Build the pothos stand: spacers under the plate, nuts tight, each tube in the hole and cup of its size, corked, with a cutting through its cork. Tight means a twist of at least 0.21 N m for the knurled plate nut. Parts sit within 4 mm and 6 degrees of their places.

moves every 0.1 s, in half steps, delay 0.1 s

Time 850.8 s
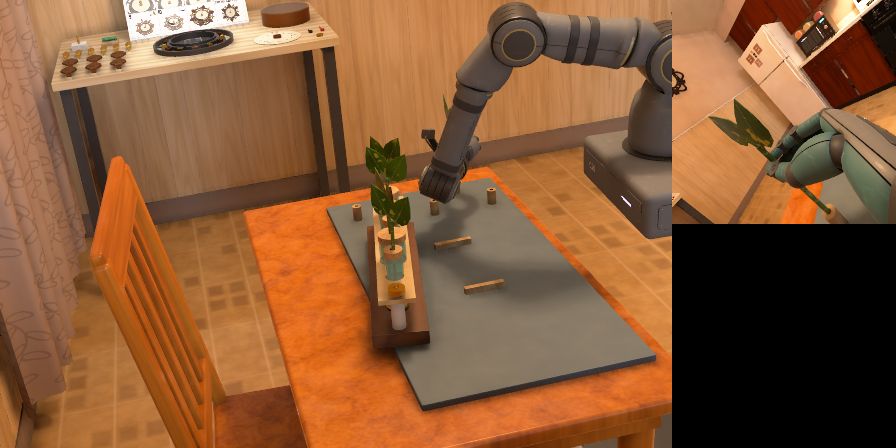C526 R540680704472504596596500528003t513531604i518546605m504547605e563612639

R500486502
R498482502
R498478502
R498476500
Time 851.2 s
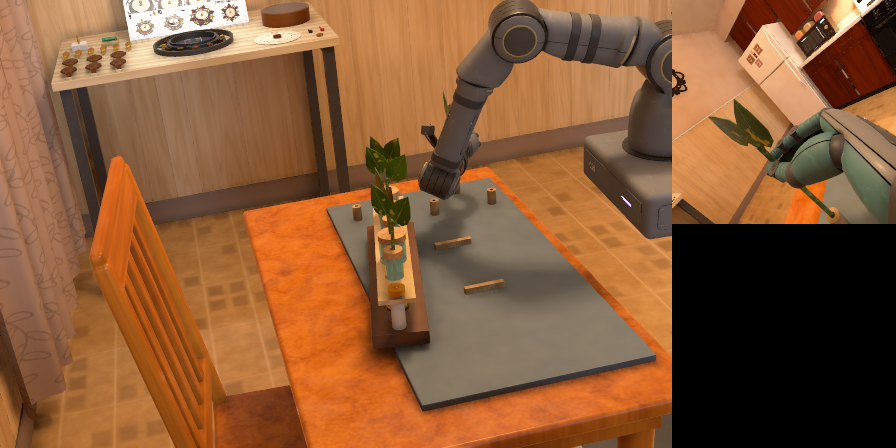C526 R540677704472504596596500528003t513531604i518546605m504547605e564610639

R500472500
R500472500
R500472502
R500476502
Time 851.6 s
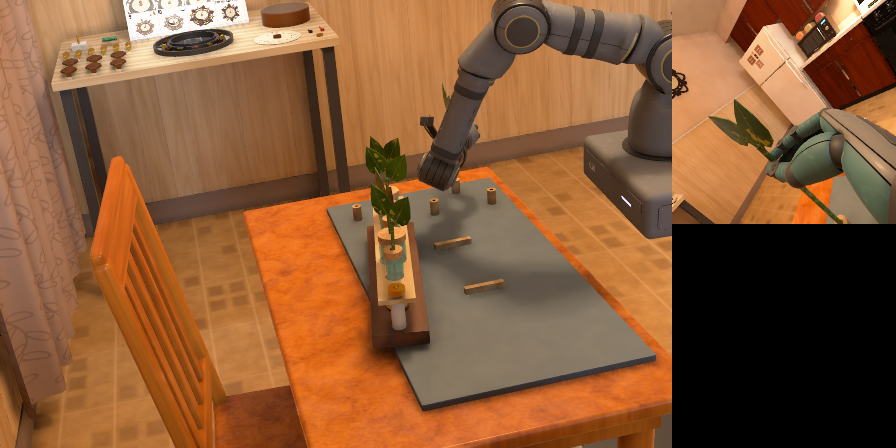C526 R540673704471504596596500529003t513531604i518546605m504547605e565606639

R498480500
R498488500
hold
hold
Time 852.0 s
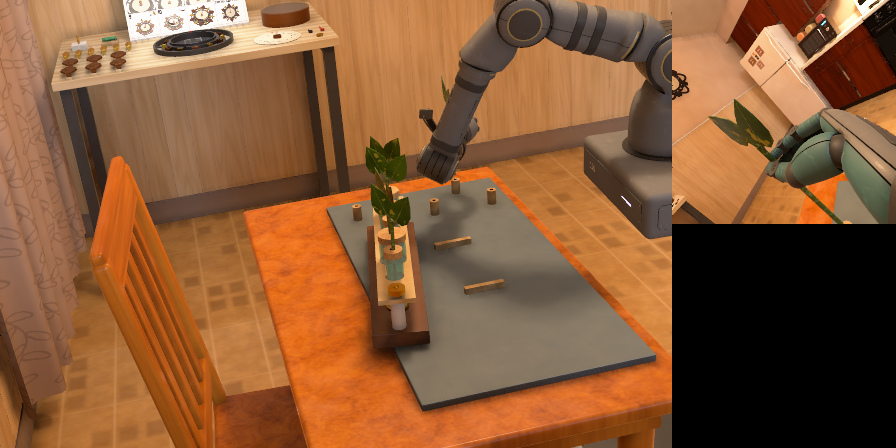C526 R540670704471504596596500529003t513531604i518546605m504547605e566603638

hold
R500494498
R499490494
R500478488
R500470480500498500500
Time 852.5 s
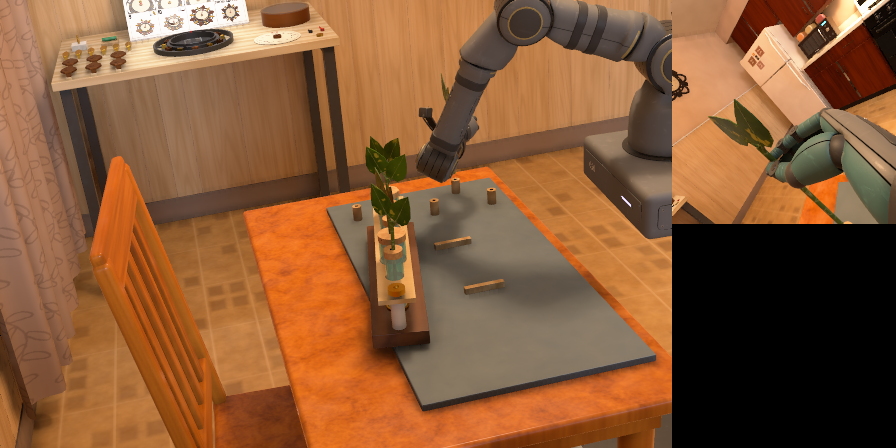C526 R540669704472504596596500528003t513531604i518546605m504547605e566603638

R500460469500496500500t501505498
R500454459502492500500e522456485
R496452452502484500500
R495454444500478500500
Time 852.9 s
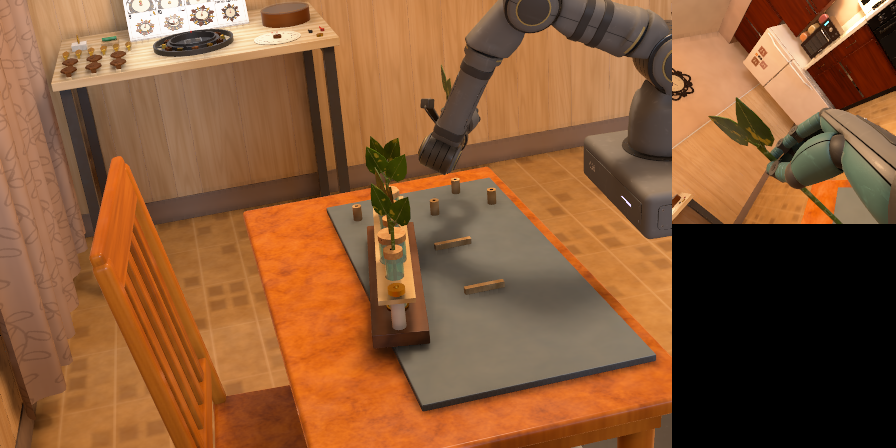C526 R540662698468504595595500532003t513532604i518546605m504547605e569597636

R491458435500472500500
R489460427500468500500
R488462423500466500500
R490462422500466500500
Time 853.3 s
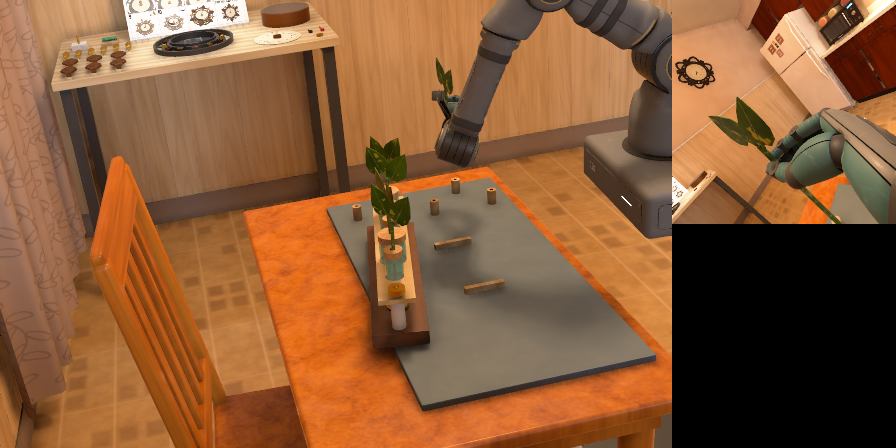C526 R538654686453504588588500548002t513532604i518546605m504547605e574588631

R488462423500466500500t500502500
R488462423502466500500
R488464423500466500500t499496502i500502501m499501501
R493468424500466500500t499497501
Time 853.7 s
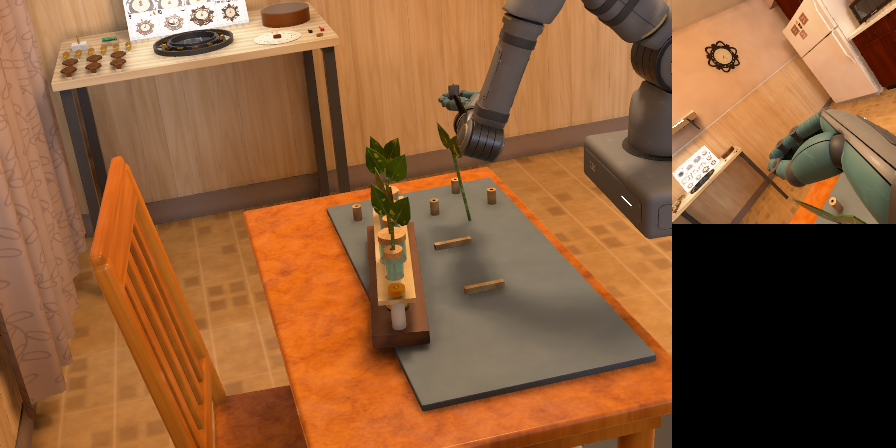C526 R535648672435504576576500565000t513535603i518545605m504546605e582581626

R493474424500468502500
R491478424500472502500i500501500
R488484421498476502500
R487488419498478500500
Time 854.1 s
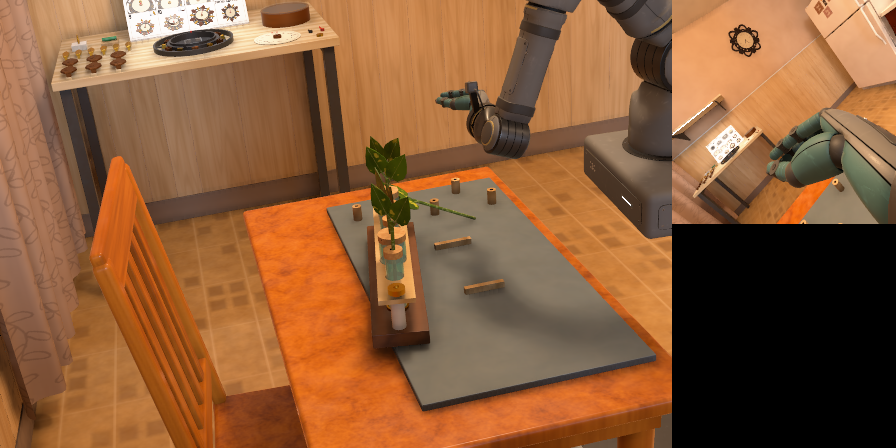C526 R534643658422504563563501578002t513532604i518546605m503547605e588576623

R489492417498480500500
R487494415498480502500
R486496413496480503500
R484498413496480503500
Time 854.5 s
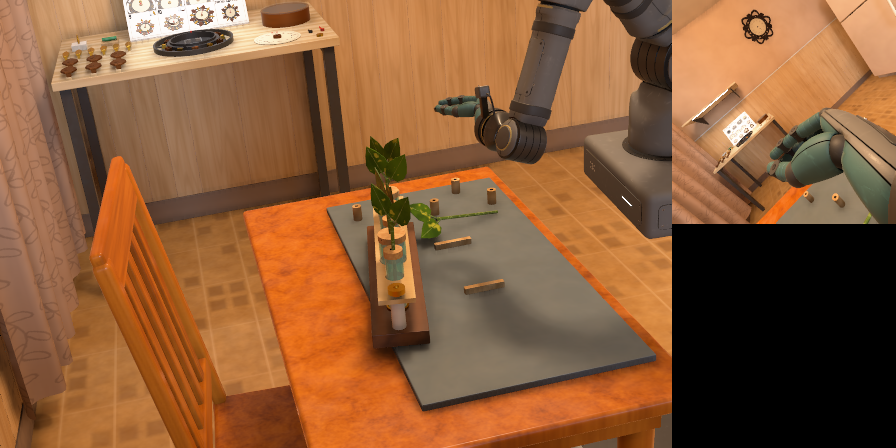C526 R531642643415504553553502585002t513532604i518547605m503547605e591576619

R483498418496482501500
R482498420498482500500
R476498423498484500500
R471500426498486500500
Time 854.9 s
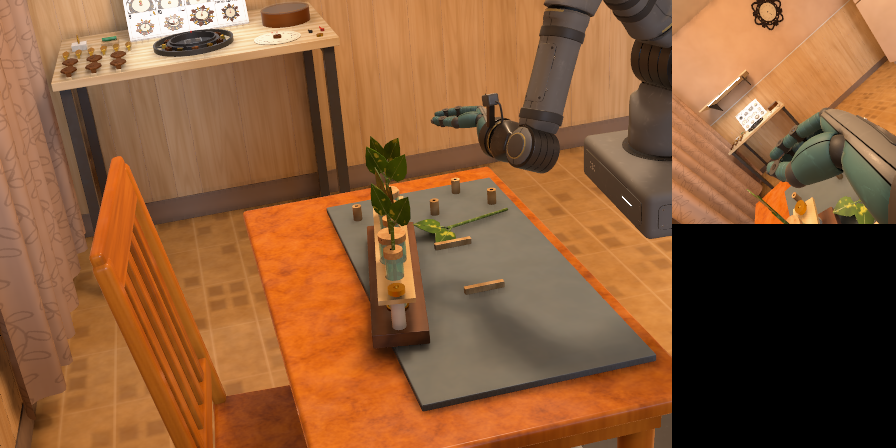C526 R528642628410504543543504590002t513532604i518547605m503547605e591577615

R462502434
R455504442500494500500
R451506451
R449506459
